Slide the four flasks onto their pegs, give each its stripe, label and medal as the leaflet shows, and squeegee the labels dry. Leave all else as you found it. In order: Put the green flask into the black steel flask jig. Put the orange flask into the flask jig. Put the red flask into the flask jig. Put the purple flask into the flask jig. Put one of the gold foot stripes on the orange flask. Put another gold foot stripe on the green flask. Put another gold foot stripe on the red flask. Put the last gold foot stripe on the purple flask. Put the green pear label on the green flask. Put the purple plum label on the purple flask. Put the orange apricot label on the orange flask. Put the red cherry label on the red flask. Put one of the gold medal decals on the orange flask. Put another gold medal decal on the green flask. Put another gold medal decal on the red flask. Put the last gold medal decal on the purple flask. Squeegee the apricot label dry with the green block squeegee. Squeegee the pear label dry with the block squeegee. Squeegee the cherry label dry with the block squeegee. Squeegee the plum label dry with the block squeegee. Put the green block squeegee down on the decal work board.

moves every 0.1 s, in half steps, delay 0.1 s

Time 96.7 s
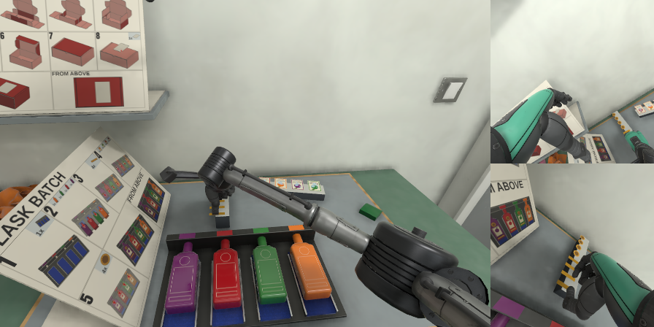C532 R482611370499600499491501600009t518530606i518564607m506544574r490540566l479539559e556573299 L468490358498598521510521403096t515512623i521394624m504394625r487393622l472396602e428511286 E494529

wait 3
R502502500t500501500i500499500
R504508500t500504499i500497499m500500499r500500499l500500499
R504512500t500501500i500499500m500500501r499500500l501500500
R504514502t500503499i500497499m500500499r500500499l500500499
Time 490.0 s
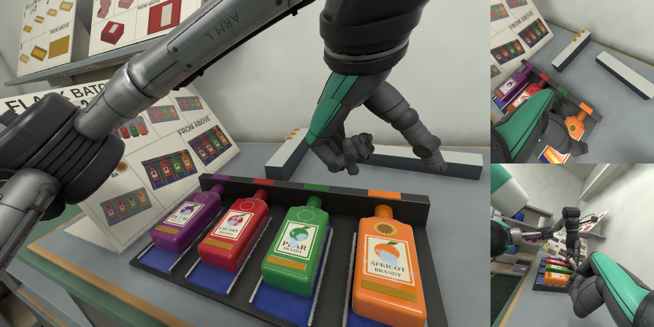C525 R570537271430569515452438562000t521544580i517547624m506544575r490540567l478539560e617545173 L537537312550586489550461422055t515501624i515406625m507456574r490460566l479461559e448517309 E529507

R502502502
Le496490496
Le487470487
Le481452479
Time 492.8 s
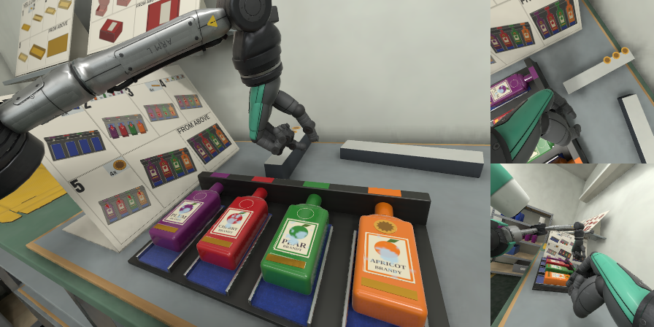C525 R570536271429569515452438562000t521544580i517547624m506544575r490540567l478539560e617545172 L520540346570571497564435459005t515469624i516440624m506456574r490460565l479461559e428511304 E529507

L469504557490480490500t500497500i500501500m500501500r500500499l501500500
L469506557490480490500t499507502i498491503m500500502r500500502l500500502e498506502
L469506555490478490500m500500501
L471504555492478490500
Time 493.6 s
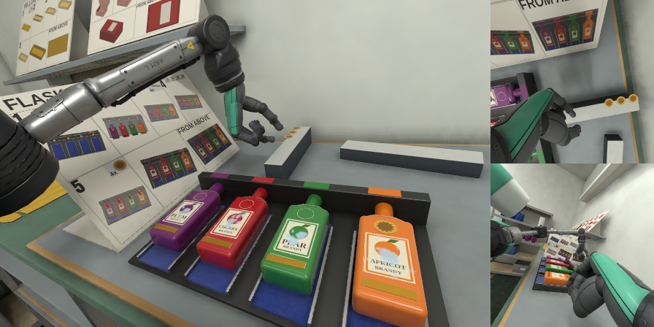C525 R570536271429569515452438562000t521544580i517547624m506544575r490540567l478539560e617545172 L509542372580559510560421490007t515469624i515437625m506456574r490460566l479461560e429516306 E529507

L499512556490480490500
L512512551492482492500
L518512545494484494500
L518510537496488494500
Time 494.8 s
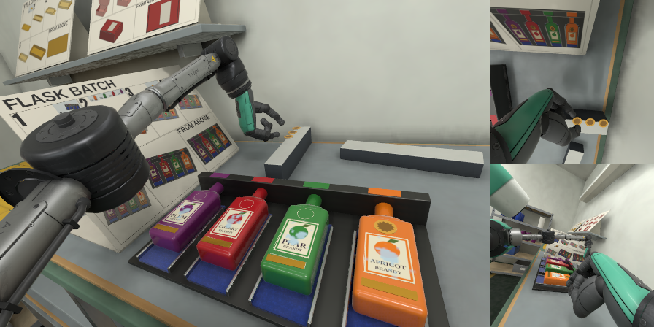C525 R570536271429569515452438562000t521544580i517547624m506544575r490540567l478539560e617545172 L514547393583551522550414513008t515469624i515437625m506456574r490460566l479461560e455521310 E529507

hold
L500500500
L500502500
L500506500
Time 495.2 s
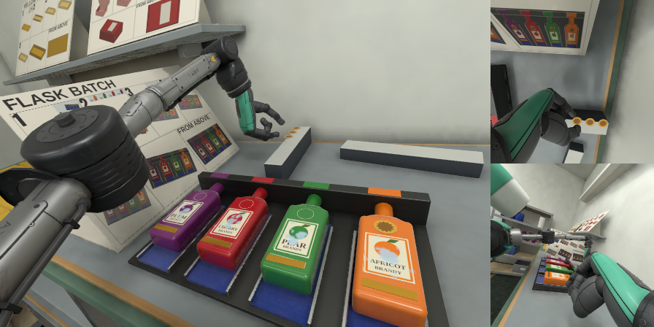C525 R570536271429569515452438562000t521544580i517547624m506544575r490540567l478539560e617545172 L514547393583551523550414513008t515469624i515437625m506456574r490460566l479461560e455521310 E529507

L502508500
L502510502
L502510500
L504510500
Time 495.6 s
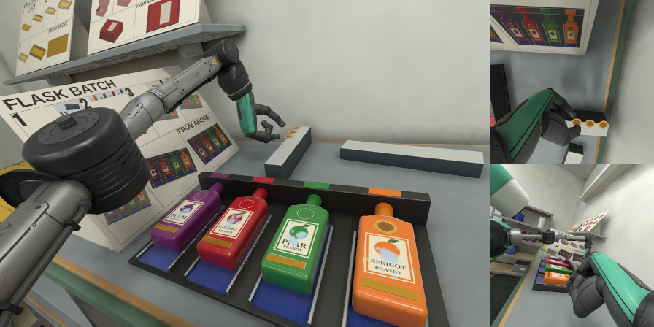C525 R570536271429569515452438562000t521544580i517547624m506544575r490540567l478539560e617545172 L514549394583551523550414513008t515469624i515437625m506456574r490460566l479461560e455521310 E529507

L504510502
L506510502
L508508500
L510506500
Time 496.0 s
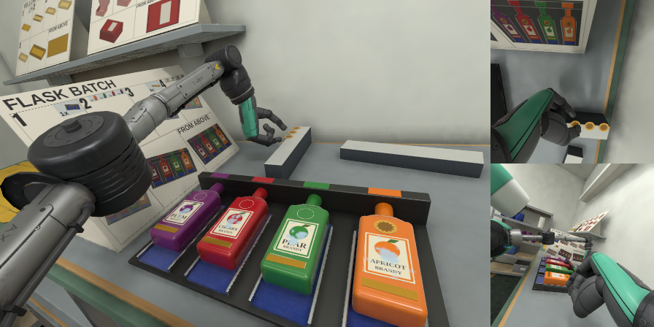C525 R570536271429569515452438562000t521544580i517547624m506544575r490540567l478539560e617545172 L515551394583551522550414513008t515469624i515437625m506456574r490460566l479461560e455523310 E529507

L510504500
L508502500
L508500500
L506500500
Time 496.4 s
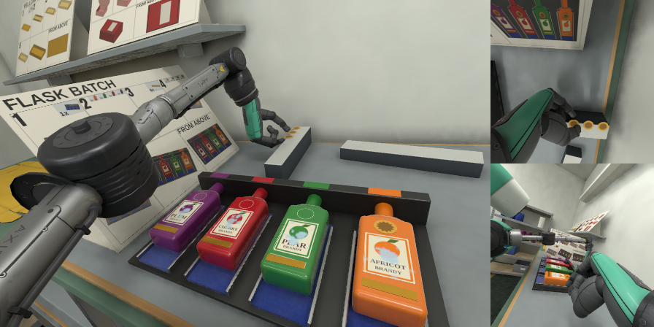C525 R570536271429569515452438562000t521544580i517547624m506544575r490540567l478539560e617545172 L517552394583551523550414513008t515469624i515437625m506456574r490460566l479461560e457523310 E529507

L504500498
L502498498
hold
hold
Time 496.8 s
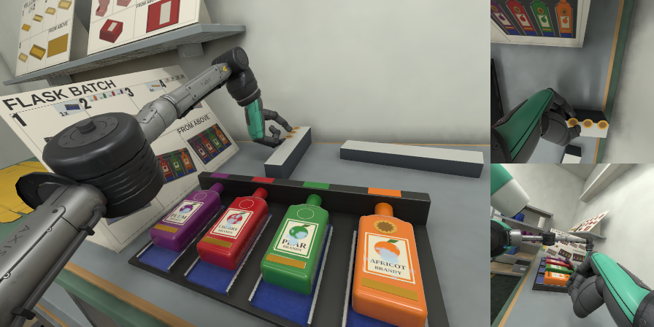C525 R570536271429569515452438562000t521544580i517547624m506544575r490540567l478539560e617545172 L518552394583551523550414513008t515469624i515437625m506456574r490460566l479461560e459523310 E529507

hold
L502498498
hold
L500496498
L500494498
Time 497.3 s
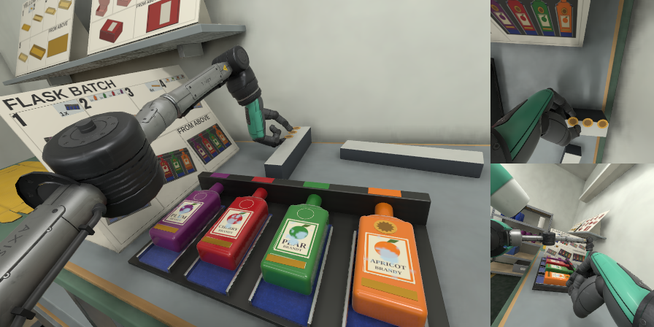C525 R570536271429569515452438562000t521544580i517547624m506544575r490540567l478539560e617545172 L519552394583551523550414513008t515469624i515437625m506456574r490460566l479461560e459523310 E529507

L500492500
L500492500
L500492500
L500492500
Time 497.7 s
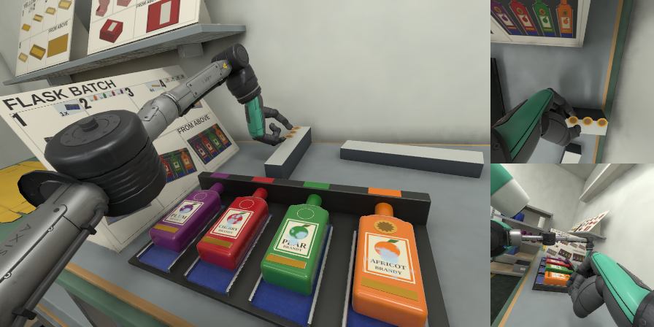C525 R570536271429569515452438562000t521544580i517547624m506544575r490540567l478539560e617545172 L519551394583551523550414513008t515469624i515437625m506456574r490460566l479461560e460523310 E529507

L498492500
L498490500
L498490498
L500490498
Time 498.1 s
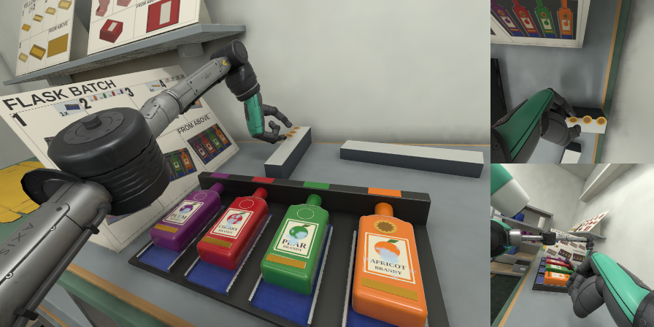C525 R570536271429569515452438562000t521544580i517547624m506544575r490540567l478539560e617545172 L518549394583551522550414513008t515469624i515437625m506456574r490460566l479461560e462522309 E529507

L498492500
L498494500
hold
hold
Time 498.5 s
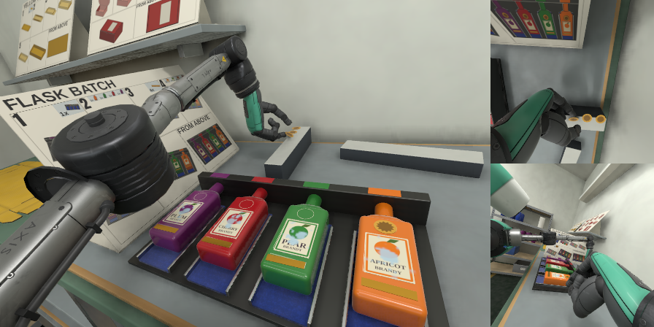C525 R570536271429569515452438562000t521544580i517547624m506544575r490540567l478539560e617545172 L518548394583551523550414513008t515469624i515437625m506456574r490460566l479461560e463521309 E529507

hold
L500502498
hold
L496502500
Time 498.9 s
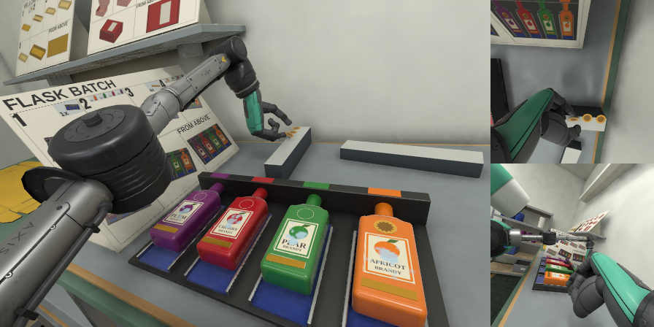C525 R570536271429569515452438562000t521544580i517547624m506544575r490540567l478539560e617545172 L518548394583551522550414513008t515469624i515437625m506456574r490460566l479461560e462521309 E529507

L496504500
L498506500
L498506498
L496506498
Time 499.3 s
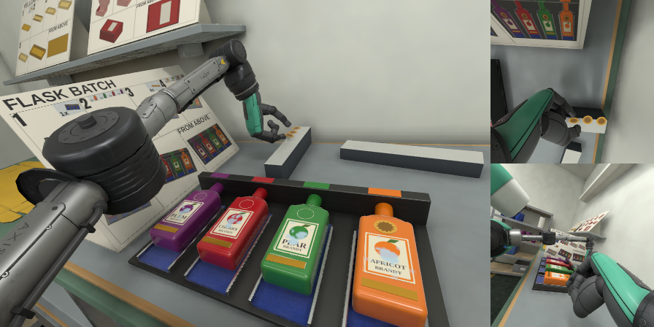C525 R570536271429569515452438562000t521544580i517547624m506544575r490540567l478539560e617545172 L518549394583551523550414513008t515469624i515437625m506456574r490460566l479461560e460522309 E529507

L496506500
L498508500
L498508500
L498508498
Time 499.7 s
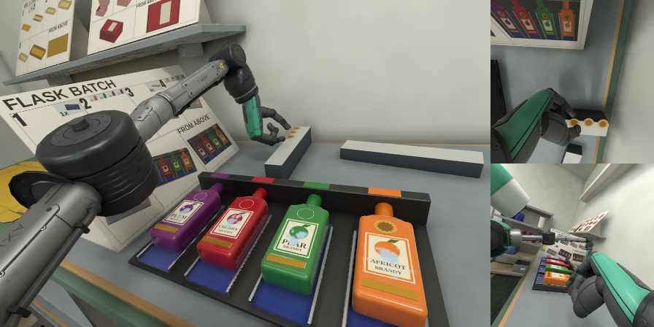C525 R570536271429569515452438562000t521544580i517547624m506544575r490540567l478539560e617545172 L517551394583551523550414513008t515469624i515437625m506456574r490460566l479461560e457522310 E529507

L500510498
L500508498
L502504498
L504502498
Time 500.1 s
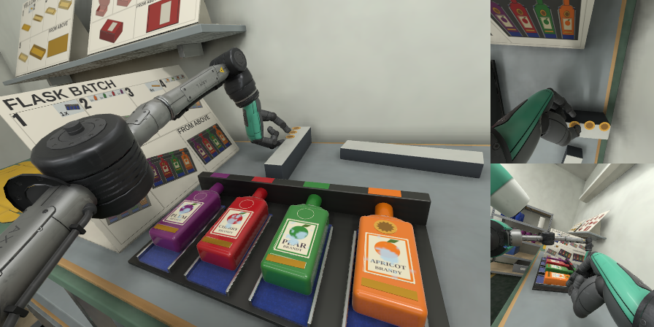C525 R570536271429569515452438562000t521544580i517547624m506544575r490540567l478539560e617545172 L517553393583551523550414513008t515469624i515437625m506456574r490460566l479461560e455523310 E529507

L504502496
hold
hold
hold
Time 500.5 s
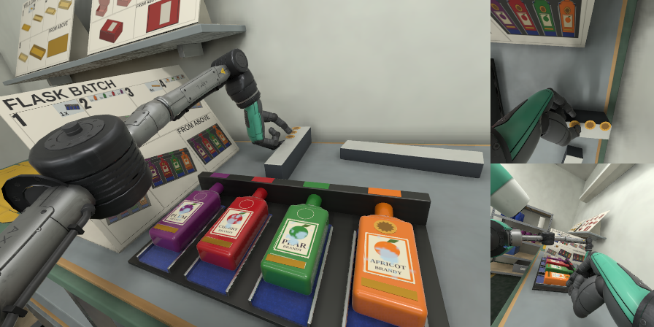C525 R570536271429569515452438562000t521544580i517547624m506544575r490540567l478539560e617545172 L518553393583551523550414513008t515469624i515437625m506456574r490460566l479461560e454523311 E529507

L500500498
L500502498
L498504498
L498504498
L498502498
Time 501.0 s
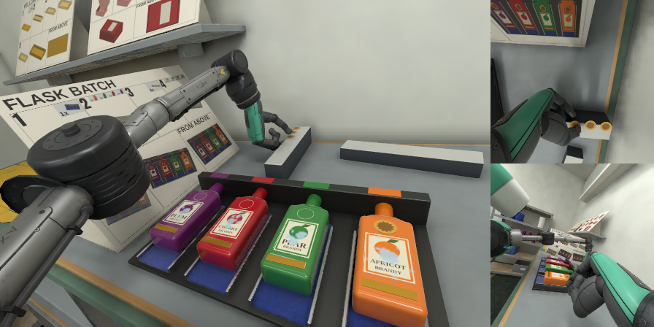C525 R570536271429569515452438562000t521544580i517547624m506544575r490540567l478539560e617545172 L518554393583551523550414513008t515469624i515437625m506456574r490460566l479461560e453523311 E529507

L498502498
hold
hold
hold
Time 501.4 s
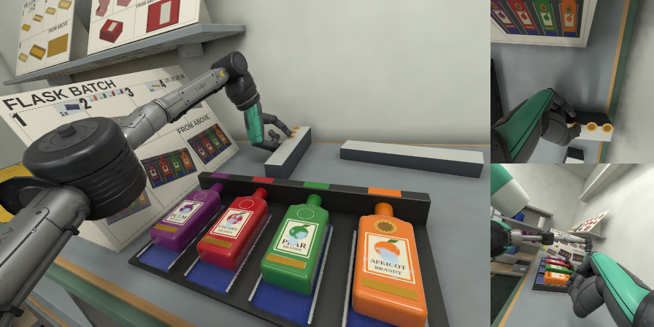C525 R570536271429569515452438562000t521544580i517547624m506544575r490540567l478539560e617545172 L517555392583551523550414513008t515469624i515437625m506456574r490460566l479461560e452524311 E529507

L502498498
hold
L502498498
L502498498
hold
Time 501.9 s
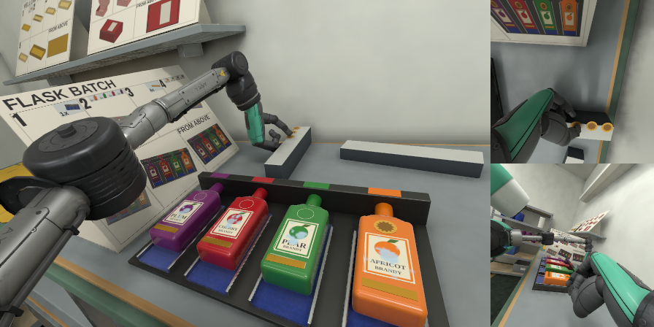C525 R570536271429569515452438562000t521544580i517547624m506544575r490540567l478539560e617545172 L518554392583551523550414513008t515469624i515437625m506456574r490460566l479461560e452524311 E529507

L500500500
hold
L498500500
hold
L498500500
L496500500
L496498502
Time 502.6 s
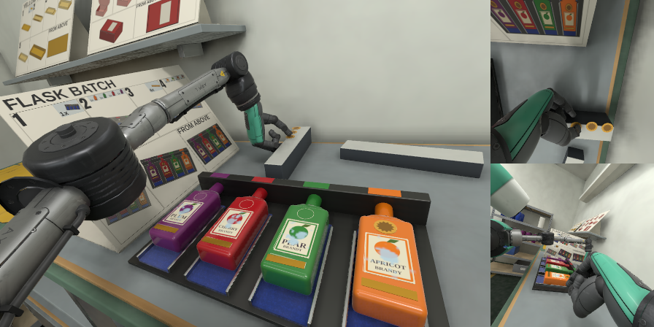C525 R570536271429569515452438562000t521544580i517547624m506544575r490540567l478539560e617545172 L518555392583551522550414513008t515469624i515437625m506456574r490460566l479461560e452524311 E529507

L496498502
hold
hold
hold
L502500498
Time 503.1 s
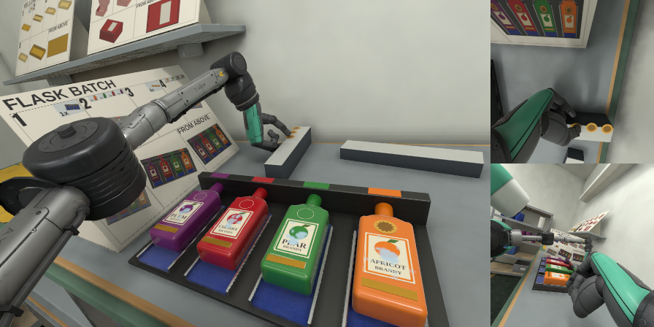C525 R570536271429569515452438562000t521544580i517547624m506544575r490540567l478539560e617545172 L517555393583551523550414513008t515469624i515437625m506456574r490460566l479461560e452524311 E529507

hold
L502500498
L502500498
L502500498
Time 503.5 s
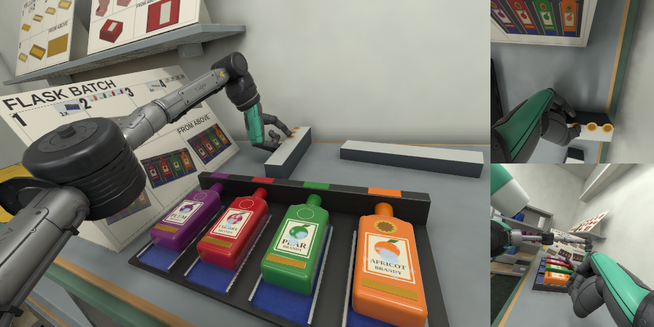C525 R570536271429569515452438562000t521544580i517547624m506544575r490540567l478539560e617545172 L518555392583551522550414513008t515469624i515437625m506456574r490460566l479461560e452524311 E529507

hold
hold
L500500500
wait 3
Lt500500501
hold
hold
L498500500
L496500500
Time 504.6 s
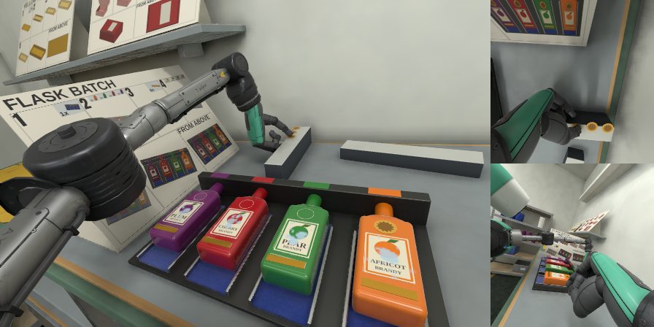C525 R570536271429569515452438562000t521544580i517547624m506544575r490540567l478539560e617545172 L518555392583551523550414513009t515470625i515437625m506456574r490460566l479461560e452524311 E529507

L496500502t501499499
L496500502
L496500500
L494500500
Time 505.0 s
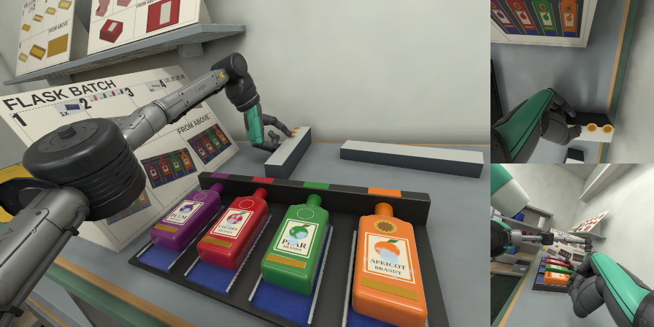C525 R570536271429569515452438562000t521544580i517547624m506544575r490540567l478539560e617545172 L517555392583551522550414513009t515470625i515437625m506456574r490460566l479461560e452524311 E529507

L496500502
L498500502
hold
hold
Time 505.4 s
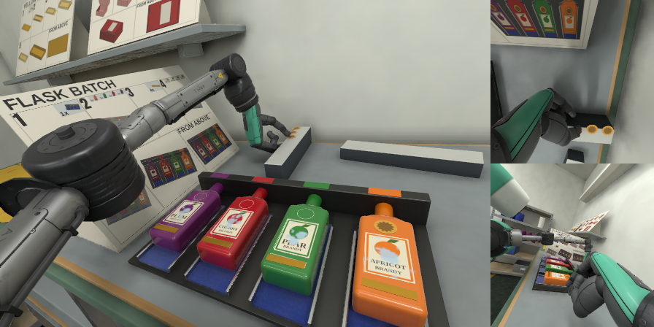C525 R570536271429569515452438562000t521544580i517547624m506544575r490540567l478539560e617545172 L517555393583551523550414513009t515470624i515437625m506456574r490460566l479461560e452524311 E529507

Lt501498500
hold
Lt500498500
hold
L500502500
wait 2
L500496502t501500499i500497500
L500492502t501507499i500492500
L502490500502502500500t501512499i500488500
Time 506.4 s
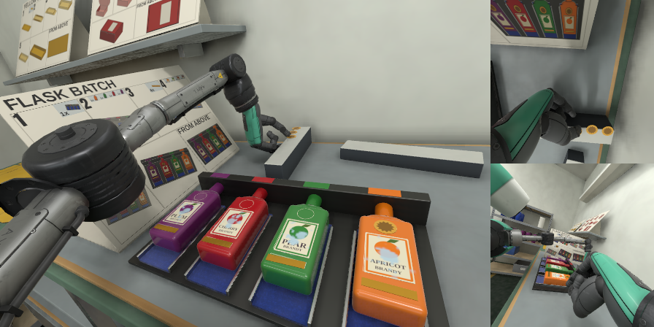C525 R570536271429569515452438562000t521544580i517547624m506544575r490540567l478539560e617545172 L517555393583551523550414513009t515470625i515436625m506456574r490460566l479461560e452524311 E529507

L502490500504504502500t500511500
L504492500510506506500
L506494498514510509500
L508494498520514509500
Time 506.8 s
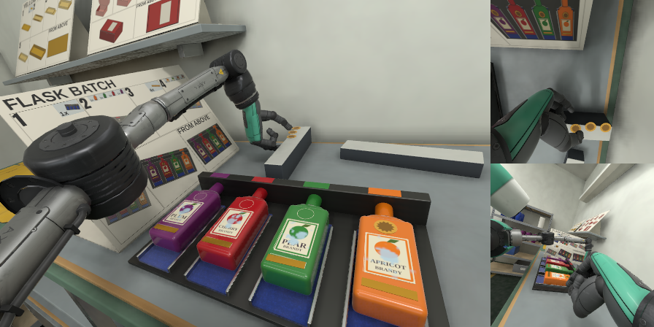C525 R570536271429569515452438562000t521544580i517547624m506544575r490540567l478539560e617545172 L517554393582552522552415509026t515482624i515425625m506456574r490460566l479461560e452523311 E529507

L508492500522518511500
L506494500523518513500
L508498498523518513500e480486495
L508500498523518513500
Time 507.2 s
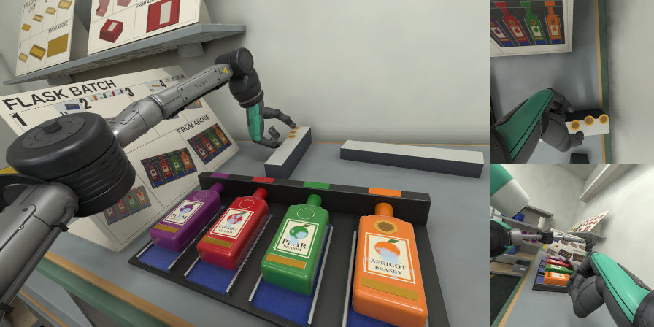C525 R570536271429569515452438562000t521544580i517547624m506544575r490540567l478539560e617545172 L519553393581555521558419489027t515482624i515425625m506456574r490460566l479461560e449522310 E529507

L508498498525518513500
L504506500523518513500
L504504502523518513500
L506506500520516511500
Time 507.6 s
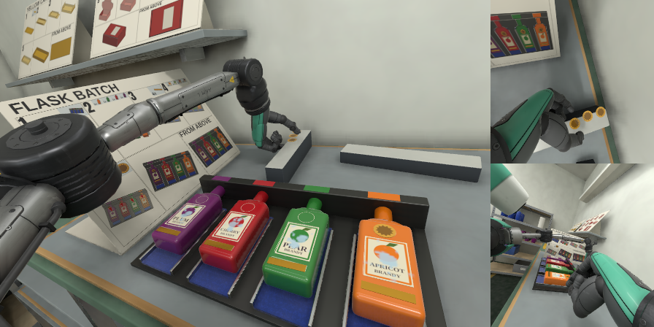C524 R571538272429569515452438562000t521544580i517547624m506544575r490540567l478539560e617545172 L521554394578559520562429466027t515482624i515424625m506456574r490460566l479461560e445521311 E529507

L504504500516512509500
L502500500512508505500
L502500498508504502500
L500500498
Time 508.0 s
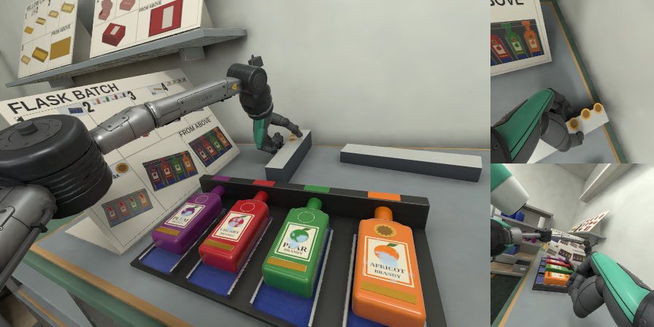C525 R571538272429569515452438562000t521544580i517547624m506544575r490540567l478539560e617545172 L522556394577561520562438452027t515482624i515424625m506456574r490460566l479461560e442521310 E529507

hold
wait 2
L498502500
L498506502
L498508502
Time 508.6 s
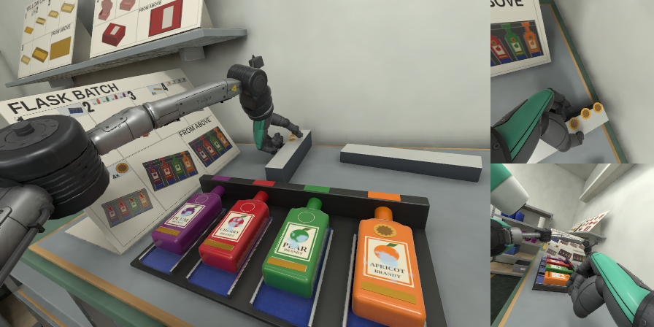C525 R571538272429569515452438562000t521544580i517547624m506544575r490540567l478539560e617545172 L521556394577561521562439450027t515482624i515424625m506456574r490460566l479461560e441521310 E529507

L498506500
L498504500
L500502500
L500502500t499499500
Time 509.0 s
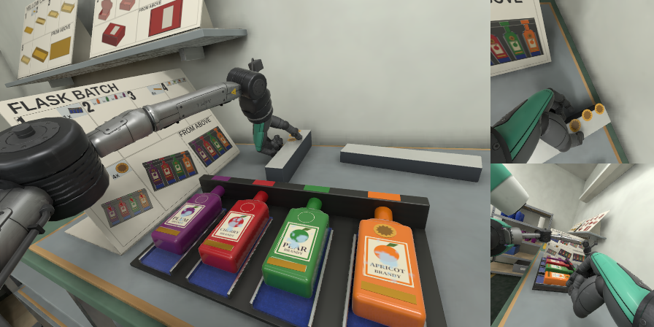C525 R571538272429569515452438562000t521544580i517547624m506544575r490540567l478539560e617545172 L521557394577561521562439450027t516483624i515424625m506456574r490460566l479461560e441522310 E529507

L498502500
hold
L496500502t499498500
L496500502
